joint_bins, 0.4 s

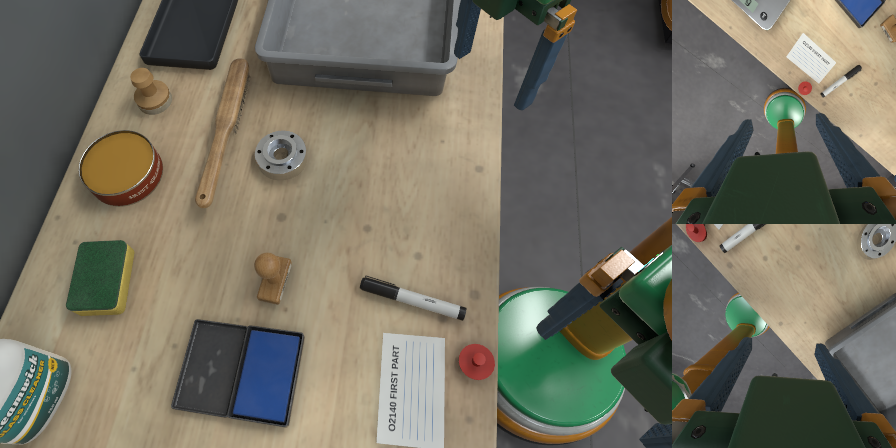R joints 37 117 -6 128 128 -101 32, 206 -293 215, 0 0 -100, 0 -100 0, 80. L joints 120 -15 -81 29 105 -115 50, 380 -24 270, 0 0 -100, 0 -100 0, 80. Torso joints 844. Camera 538 -75 628, -21 -38 -90, -81 59 -6

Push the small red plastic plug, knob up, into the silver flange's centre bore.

132 123 111 134 113 138 133 255 124 149 131 159 130 128 140 255 128
